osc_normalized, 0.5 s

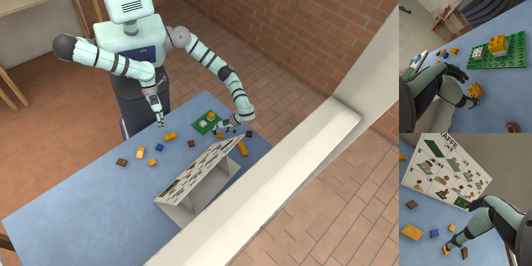R 484 3 246, 0 0 -100, 100 0 0, 81, tips 13 -10 103, 18 89 104, 3 89 105. L 535 314 43, 0 0 -100, 28 96 0, 48, tips 13 -8 105, 18 -69 105, 4 -70 105. Camera 1169 -124 1156, -50 24 -83, 36 93 6

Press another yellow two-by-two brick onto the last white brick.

[0.000, 0.000, 0.000, 0.000, 0.000, 0.000, -1.00, 0.000, 0.000, 0.000, 0.000, 0.000, 0.000, 0.000, 0.000, 0.000, -0.003, 0.004, -0.085, -0.002, 0.002, -0.014, -0.21, 0.000, 0.000, 0.000, 0.000, 0.000, 0.000, 0.000, 0.000, 0.000]
